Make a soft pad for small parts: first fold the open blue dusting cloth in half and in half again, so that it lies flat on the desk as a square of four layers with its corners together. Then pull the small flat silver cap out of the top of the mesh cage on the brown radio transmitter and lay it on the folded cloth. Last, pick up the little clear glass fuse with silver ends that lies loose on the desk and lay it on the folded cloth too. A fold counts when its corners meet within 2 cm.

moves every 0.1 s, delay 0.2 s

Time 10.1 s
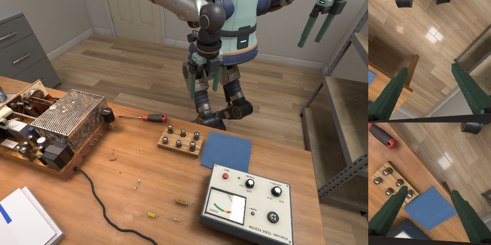C547 R518604379500600500589500545080e470536431 L615578420500600501589500545080e651531480

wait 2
R498499499
R494498497499499500500
R490497496498497500500
R486496494497496499500e491502507
R482496493497496499500e490502509
R479495492496495500500e489504509
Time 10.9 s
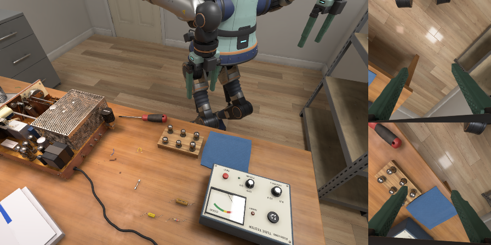C547 R515603378500600498588501547080e468536432 L615578420500600501589500545080e651531480

R476495492496494500500e487506510
R474496492495493500500e485508511
R472497492495492500500e484510512
R472499492495491500500e485512511
R471501493495489500500e485514511
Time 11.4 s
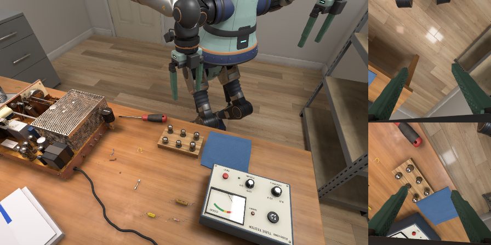C547 R502600373502599490582504557080e461539438 L614578420500600501589500545080e651531480

R472503493496488500500
R475506494496487501500
R477509494496485501500e488522507
R481511493495483501500
R486513493495481502500e492524502
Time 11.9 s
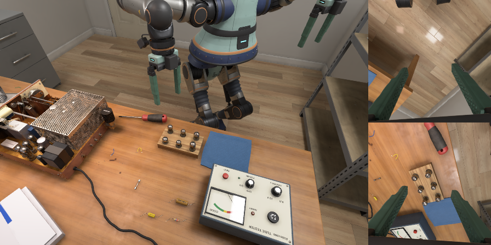C547 R487602370506598483567509574080e453549443 L615578420500600501589500545080e651531480

R491516492496479502500e494526500
R496517490496478502500e497527497
R502516489495477503500e500527492
R508514487495476504500e504526490
R513512486494474505500e507524487
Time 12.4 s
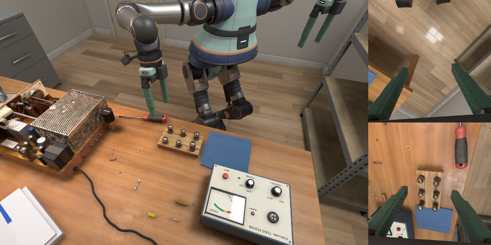C547 R482610365511597478534517593080e449563444 L614578420500600501589500545080e651531480

R518510484494472506500e509521485 Le500500500
R523506482493472507500e512517482
R528501480492470508500e515514480
R530499481492471509500e516509480
R533498483492472509500e518505479
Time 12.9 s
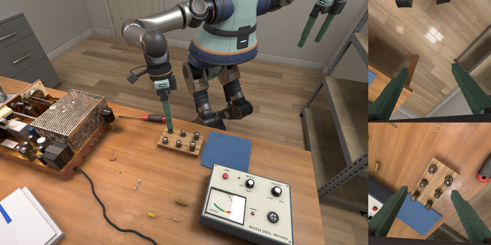C547 R492615356514595473481529594080e453575436 L614578420500600501589500545080e651531480

R539497484493472509500e521504478
R543497487494472510500e524502477
R544496489494473511500e525499478
R544493490494474512500e526495479
R541490491494475512500e525489481
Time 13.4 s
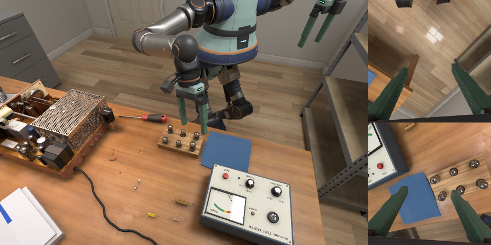C547 R512614348512594469431531566080e464578424 L614578420500600501589500545080e651530480

R537488493493477512500e524488483
R532486494493480512500e521489487
R528486495494482512500e520488488
R524485495494484511500e519487491
R519486496494488509500e514488494
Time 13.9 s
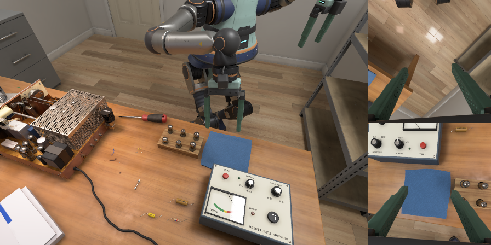C547 R532608343505592462405516526080e478573414 L614578420500600501589500545080e651531480

R515488497495490508500e512489495
R512490498496492506500e510491496
R509493498497494505500e508493497
R505495498498496503500
hold
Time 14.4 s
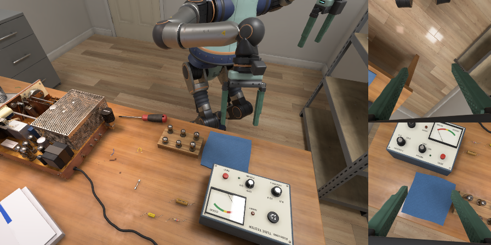C547 R541601342499589454400502505080e486567410 L615578420500600501589500545080e651531480

hold
L498501499499498501500
L491505493497491504500
R501500501 L482509487493482508500
L473513481490473511500
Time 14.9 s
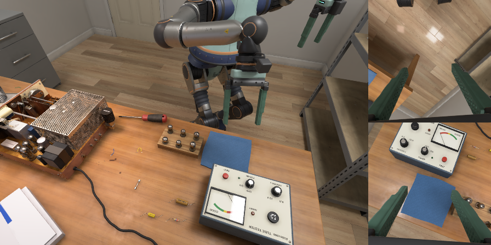C547 R542600341499588453400500503080e487566410 L614578420498600499588502548080e651531480

R500500500 L469515477488468513500
L466517475487466514500
L466517475486466515500e496496501
L465517474486466515500e488492499
L465516472487466516494
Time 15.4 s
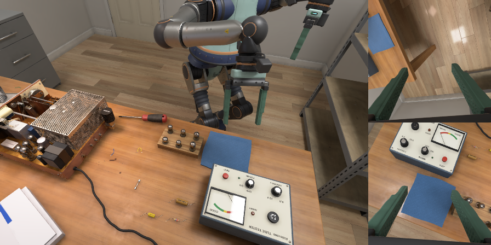C547 R542600341499588453400500503080e487566410 L598587408484595474546531583080e652532480

L463517469491469520500
L462517467495473526489
L462517464497476530500
L463517463499479532491
L462517462499480533500e481524479
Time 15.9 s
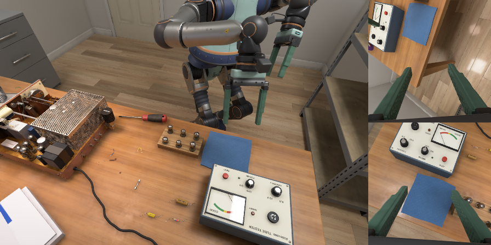C547 R542600341499588453400500503080e487566410 L578596392473581448478547586066e643532475

L464516462499481532492e475521482
L466514466499483529500e470518484
L471512469499485525500e469516487
L475509473499487522496e469514490
L480508479499490517500e476516492
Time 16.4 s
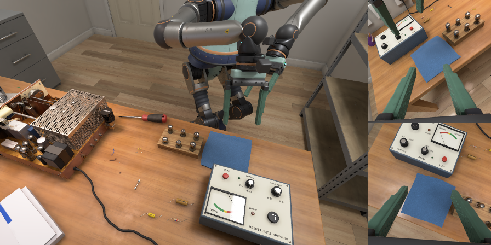C547 R542600341499588453400500503080e487566410 L558605373453560435429519568050e631544464

L484507484499493513500e490525492
L491504489500495508500
hold
L500499498499499501500
hold
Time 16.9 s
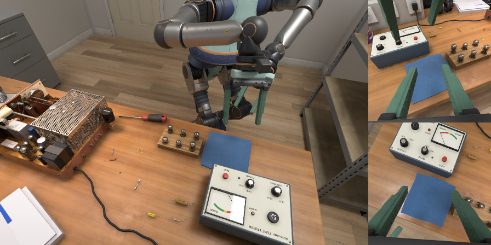C547 R542601341499588453400500503080e487566410 L550609364450548428418500557046e622554460

hold
hold
R500504500e501502500 L500503500e498501500
R500511500e500510500 L500511500e498508500
R500519500e500517500 L499519500e500518500
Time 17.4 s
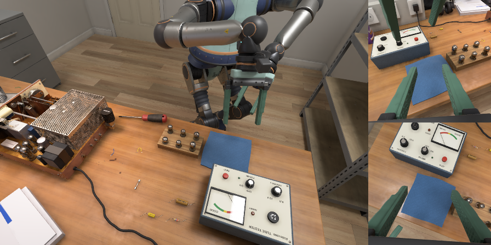C547 R542601341499588453400500503080e487566410 L550609364450547427417500556046e623556460

R500524500e500521500 L500524500e502525499
R500524500e500522500 L500524500e502525499
R500518500e500518500 L500519500e501519500
R500518500e500517500 L500518500e500518500
R500517500e501517500 L500517500e500517500
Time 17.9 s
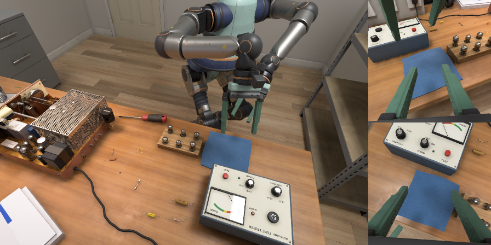C547 R542612341499588453400500503080e487575410 L550620364450547427417500556046e623565459

R500517500e501517500 L500517500e500517500
R500517500e501517500 L500516500e500516501
R500514500e501517500 L500513500e498512502
R500507500e502511500 L500507500e498506501
Le500501501
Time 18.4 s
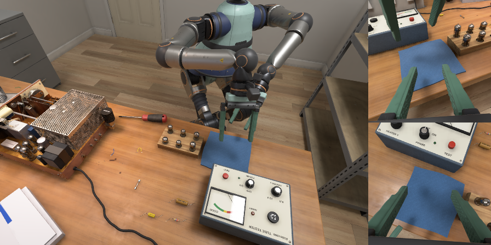C547 R542621341499588453400500503080e487585410 L550629364450547427417500556046e623575459

hold
hold
L500501500
R500501500500500500489
R497507496500499500500 L496503497500500501500e500511498
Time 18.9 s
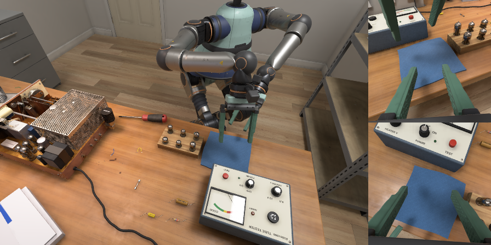C547 R542622341499588453400500503080e487588410 L550630364450547427417500556046e622576460

R493515491499499500479 L493506493499499501500
R490522487499498500500 L489510489497498502500
R490524486498498500485 L488511488496497502500
R491524486498498500500 L490512489497498502500
R492522489499498500500 L493512492498499501500e491523498
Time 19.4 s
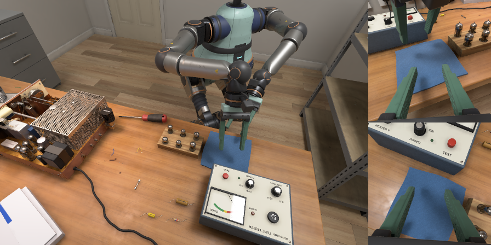C547 R539629337500588452400500500051e486590411 L546633361451544425416500555046e621584458

R495520494e498504501 L497513496499499501500e497522500
R498518498e498505501 L499512499e499516500
R500510500499500500500 L500507500e500509500
R500504500 Le499504499
hold
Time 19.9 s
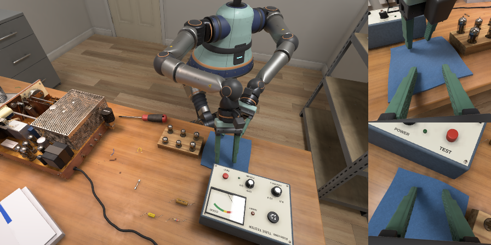C547 R536640333501587451400500498045e484594411 L544639358451541423415500553046e617596458

hold
hold
R500502500 L500502500
R500504500 L500504500
R500506500 L500506500
R500506500 L500506500
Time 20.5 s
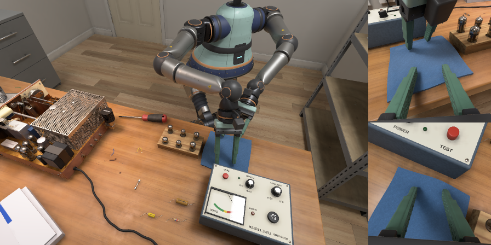C547 R536641333501587450400500498045e484595411 L544640358451541423415500553046e617597458

R500506500 L500506500e501509501
R500500500 L500500500e501501500
Le500496500
hold
hold
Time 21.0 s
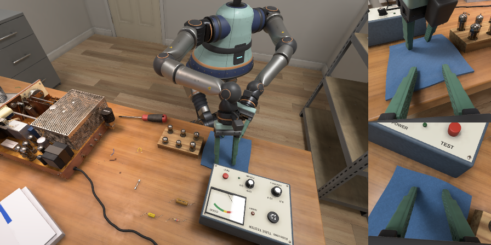C547 R536642333501586450400500498045e483596411 L544641358451540423415499553046e617599458

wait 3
R500502500 L500502500
R500503500 L500503500
R500504500
R500505500501500500490 L500503500500500499490
R500505500501500500490 L500504500501500499490
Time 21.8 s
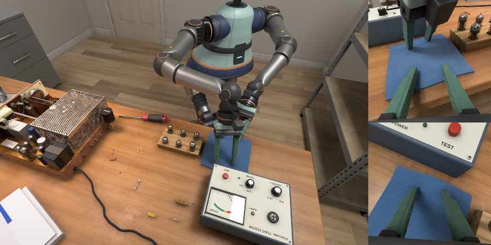C547 R536642333501586450400500498045e483595411 L544641358451541423415500553046e617599458

R500505500501500501490 L500504500501500500490
R500506500500500501490 L500504500501500500490
R499506499500500500490 L500504500501500500490
R498506499501500500490 L500504500501500499490
R498506499501500501490 L501504500501500499490
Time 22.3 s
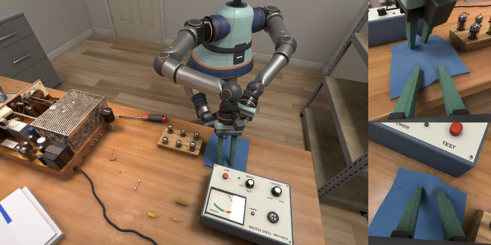C547 R537642333501586449400500498026e484596411 L543641358451540423415499553027e616599458

R498506499501501501491 L501505500501500499491
R498506499501501500493 L501505500501499500492
hold
L500505501501500499500
hold
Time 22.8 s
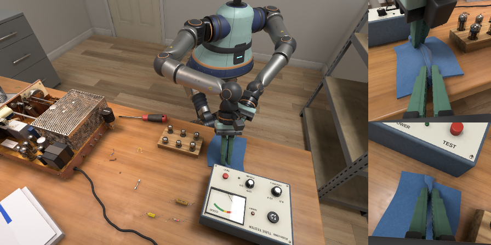C547 R537642333501586450400500498007e484596411 L543641358451540422415500553008e616599458

hold
L501504501
hold
L500505501
hold
hold
L501504501
hold
L500505501
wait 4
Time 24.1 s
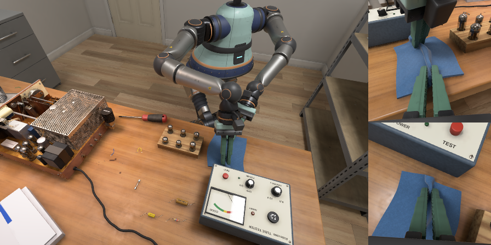C547 R537642333501586450400501498007e484596411 L543641358451540422415500553008e616599458

hold
hold
hold
hold
L500504501
hold
L500505501
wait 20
R497495499501500502500 L500493501502500501500
R497483499501500503500 L499480502502500502500
R497470499501500503500 L498469502501500503500
R496465501501500504500 L496465502501500504500
R494468502501500506500 L495469502502500505500
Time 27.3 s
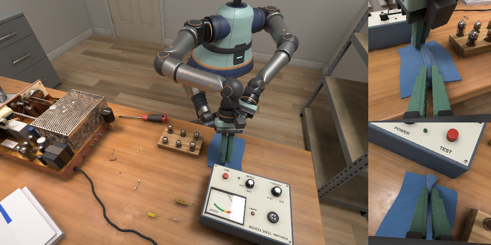C547 R536638333499587451400498498006e484594411 L543636358450540423415498553007e617596458

R493475502501500506500 L494476503502500505500
R495486501501501504500 L496486502501500503500
hold
hold
R500501499500500500500 L500500500
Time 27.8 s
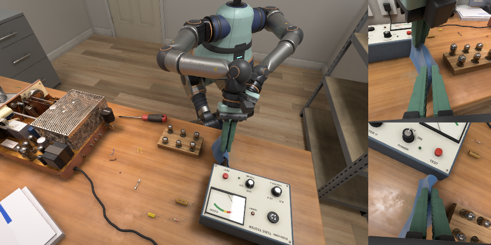C547 R534624334492588453401490498006e487588410 L541623359448538424416490553007e618588458

hold
hold
hold
hold
hold
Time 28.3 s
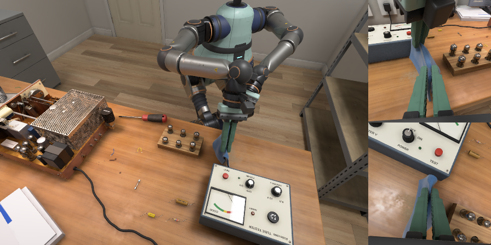C547 R534625334492588453401490498006e488588410 L541623359448538424416490553007e618588458

hold
hold
hold
hold
hold
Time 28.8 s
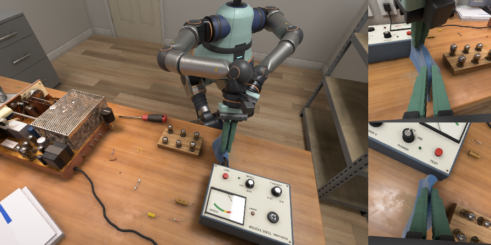C547 R534625334492588453401490498006e488588410 L541623359448538424416490553007e618588458

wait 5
R507502498500500507500 L507502498503499508500
R514504496500501514500 L514504496505499514500
R521505495499502516500 L519506494505498516500
R521505495498502514500 L519506494505498515500e516517500
R523507494497501510500 L522508494504498510500e516521503
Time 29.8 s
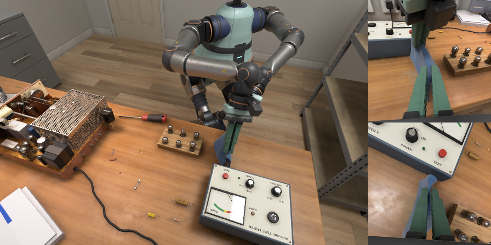C547 R537626333483587454402480499006e495587408 L543624358445536425417479551007e621590458

R525509493496501506500 L525510493502498505495e515522504
R524511493496501503500 L524512493501499502500
R525512493496501502500 L525513492501499502500
R524514493496501502500 L525514493501499501500
R524514493496500501500 L524514493501499501500
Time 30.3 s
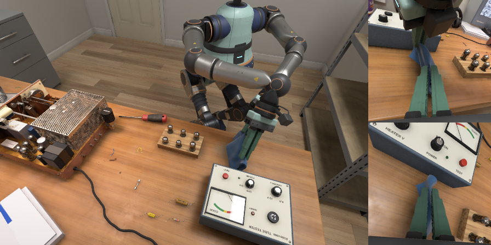C547 R549630330468580450407464503006e514588405 L555628355442531425420463547005e629601459

R522513493497500501500 L522514493501499501500
R520513493498500502500 L521514493
R518511494 L519512494500499501500
R515510495500500501500 L515510496
R509506497 L509505497
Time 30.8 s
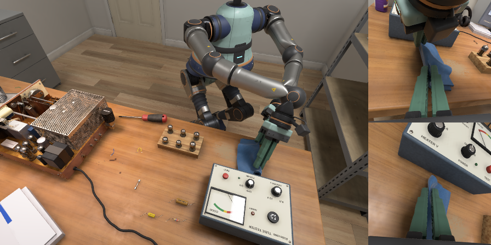C547 R562637326464576446408461506006e531592407 L568636350442531424420460545005e630611461

L503501499501500500500
hold
L500500500
R501500500500500500509 L500500500500500500510
R501499500 L500499500
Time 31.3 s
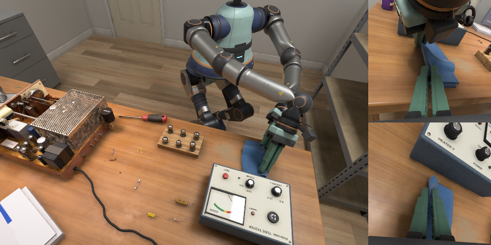C547 R566640325464576446408461506006e539593410 L572639349443531424420460544005e630614462

R501498499500500500516 L501498500500500501516
R501498499 L502498499
R502498500500500500510 L502498499500500500511
R502498500 L501498500
R502496500 L502496501
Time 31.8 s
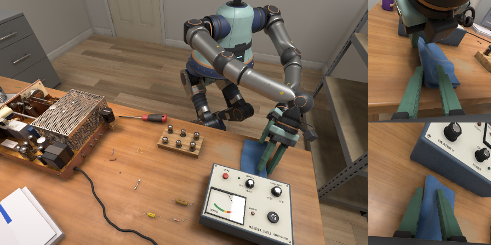C547 R566639324464576446408460506025e540593410 L573638349442530424420459544025e630614462

R504490504 L506493506
R506484510 L510489512
R506479513 L513487517
R505477512500501499500 L516485520499500499513
R503482509499507491500 L521483524498500495500
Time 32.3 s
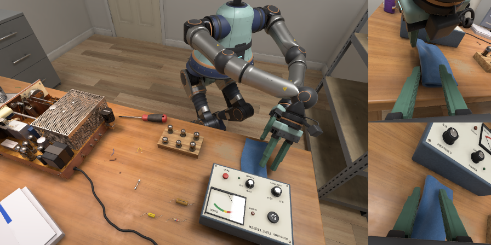C547 R568635327464576446408461506034e540591410 L576635352443531424420459544034e637612463

R500490506499513482500 L524482528497501490525
R498494504499515478500 L526482530497501488500
R498494503499516476500e476496493 L529482531497500488520
R498495502499516476500e474499494 L528483530497500488500
R497495502499517476500e472502495 L526482528497500488511
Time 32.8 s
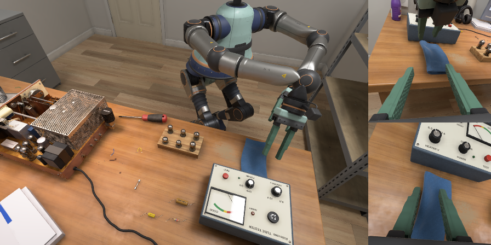C547 R569626331473582450404482522034e532587407 L588625365447534423416472546061e659594471

R497495503499517476500 L521485523497500490500
R497495502499517476500 L516490517498500493500
R497496502499516477500 L508495508
R496497502498517476500
R496498502498517476500 L500500500
